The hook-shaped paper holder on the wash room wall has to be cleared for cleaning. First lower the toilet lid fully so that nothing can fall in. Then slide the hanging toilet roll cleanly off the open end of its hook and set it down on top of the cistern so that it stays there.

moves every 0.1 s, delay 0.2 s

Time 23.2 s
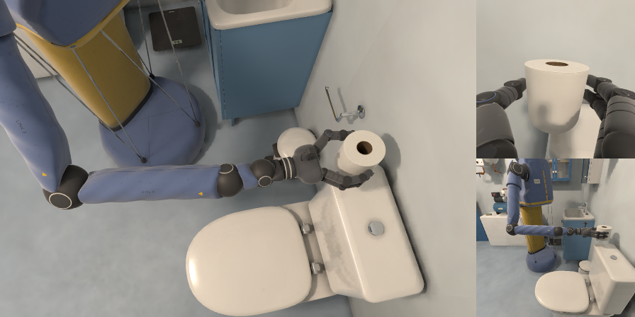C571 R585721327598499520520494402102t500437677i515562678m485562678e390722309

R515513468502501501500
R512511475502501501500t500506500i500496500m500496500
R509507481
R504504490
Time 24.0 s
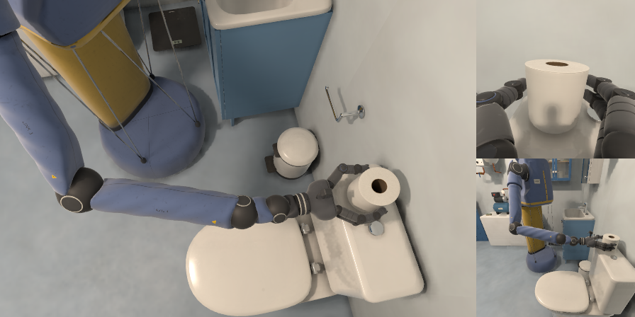C571 R592729309598500520520500402101t500438677i515562678m485562678e398719307

hold
R500498502
hold
hold
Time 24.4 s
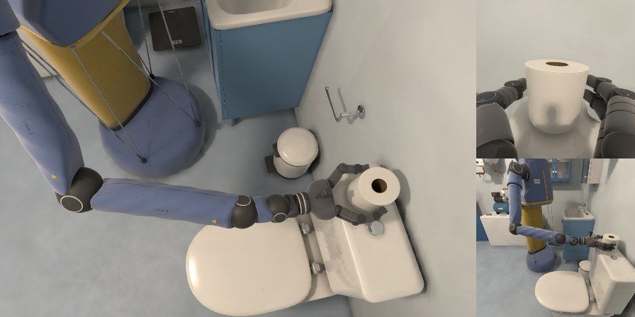C571 R593729309598500520520500402101t500438677i515562678m485561678e398719308

R500498501
hold
hold
R500500501
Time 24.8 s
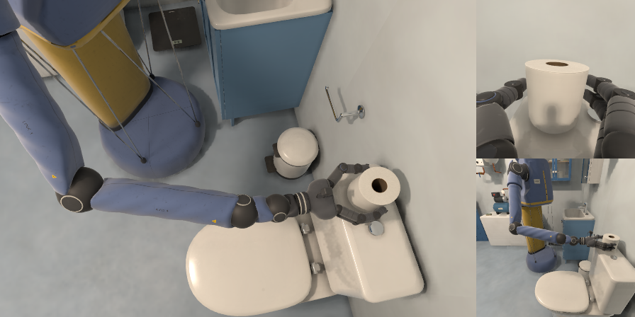C571 R593729309598500520520500402101t500438677i515562678m485561678e398719308

R500503501e502498498
R499504501
R499504501
R499504502
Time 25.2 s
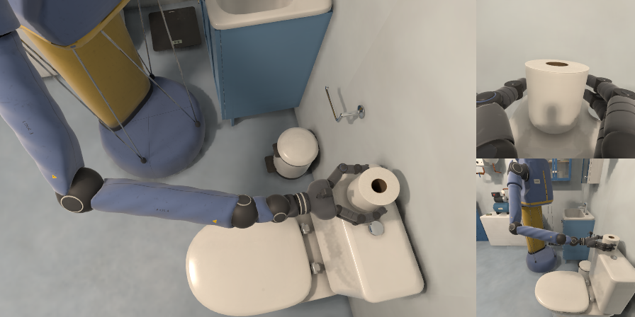C571 R593731309598500519519500402101t500438677i515562678m485561678e398719307

R500504502
R500504501
R500504501
R500504501
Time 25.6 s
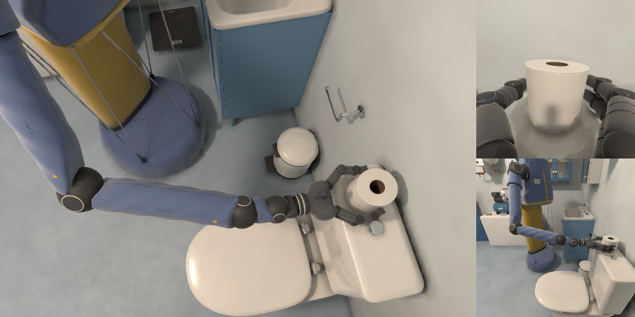C571 R593733309598500520520500402101t500438677i515562678m485561678e399720308

R500498501
hold
hold
hold
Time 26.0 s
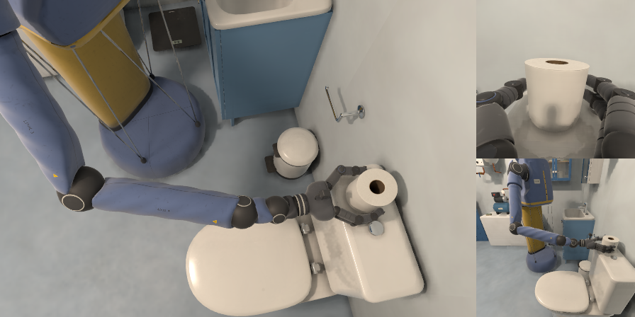C571 R593733309598500520520500402101t500438677i515561678m485561678e399720308

hold
hold
R499499502t500503500i500498500m500498500
R499500502t500501500i500499500m500499500
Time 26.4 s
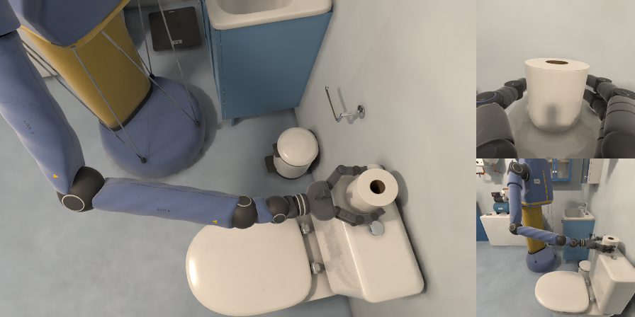C571 R593733309598500520520500402101t500438677i515561678m485561678e399720308

R500500501t500499500i500501500m500501500
R499499501t500497500i500503500m500503500
R492498500t500496500i500504500m500504500
R483497498t500494500i500506500m500506500
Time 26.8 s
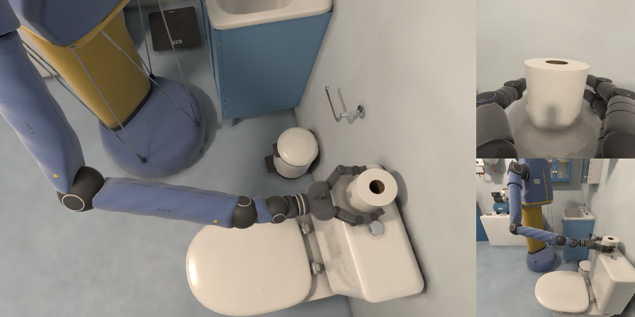C571 R593733309598500520520500402104t500436676i515563678m485563678e399720308

R472495495t500489500i500514500m500513500
R464494494t500480500i500518500m500517500
R459491493t500482500i500513500m500513500
R458487493t500490500i500510500m500511500e459494487
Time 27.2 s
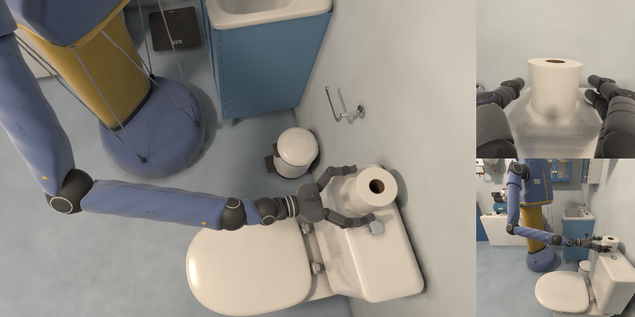C571 R581732307598500519519500402131t500423677i515577678m485576678e387720306

R458482493i500505500m500506500
R460479493501499500500t500499500m500503500
R464479494
R469480495
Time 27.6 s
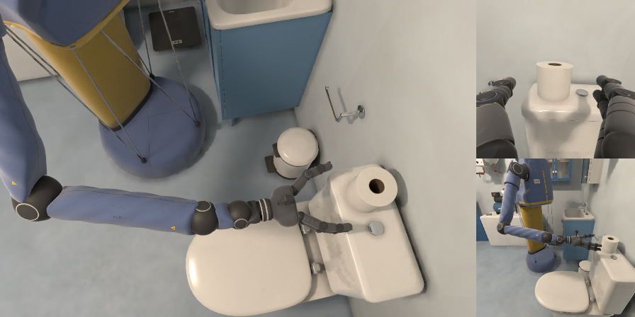C571 R561724303598501519519501402152t500413677i515587678m485587678e368717301

R476484496
R483488498
R492493500
R498497501
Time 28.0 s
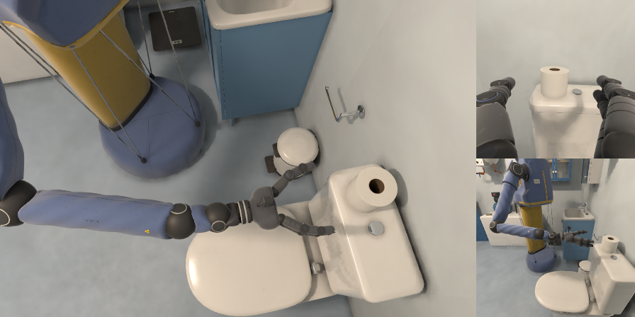C571 R552719301598501520520501402152t500412677i515587678m485587678e357714297

hold
hold
hold
R499498501
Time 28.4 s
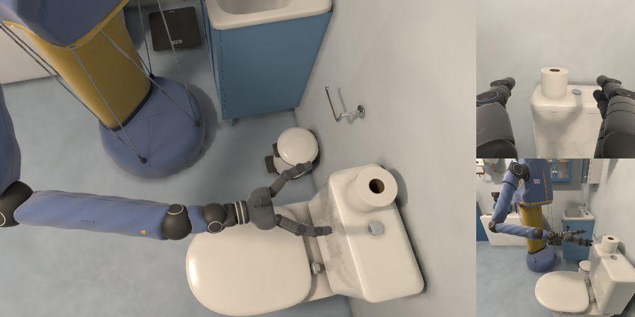C571 R551719301598500520520501402152t500412677i515587678m485587678e357714297

hold
hold
hold
hold
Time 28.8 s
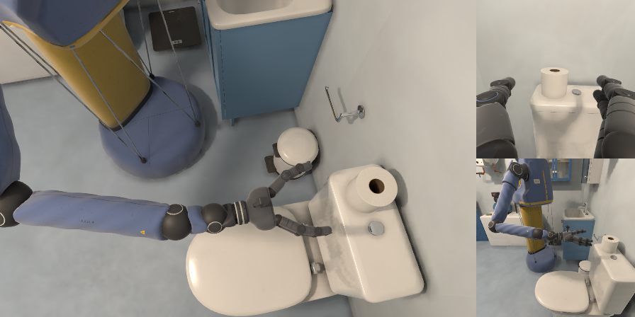C571 R551718301598500520520501402152t500412677i515587678m485587678e357714297

hold
hold
hold
hold
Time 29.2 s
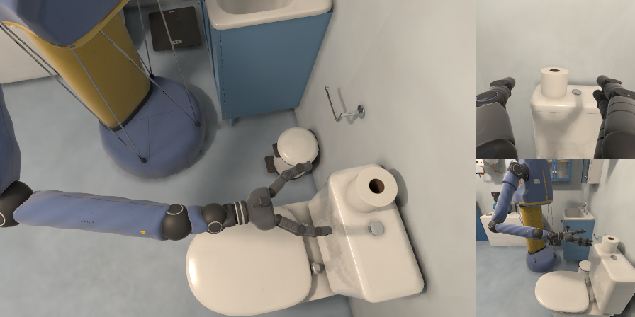C571 R551718301598500520520501402152t500412677i515587678m485587678e357714297

hold
hold
hold
hold
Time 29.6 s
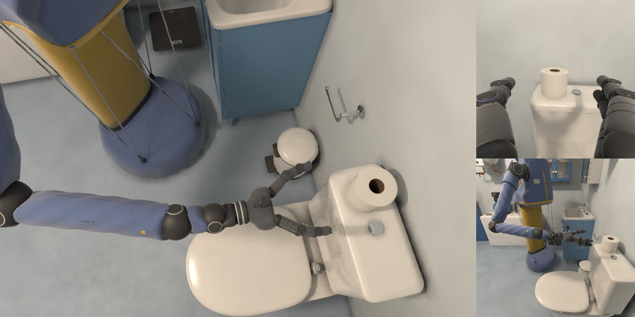C571 R551718301598500520520501402152t500412677i515587678m485587678e357714297

done
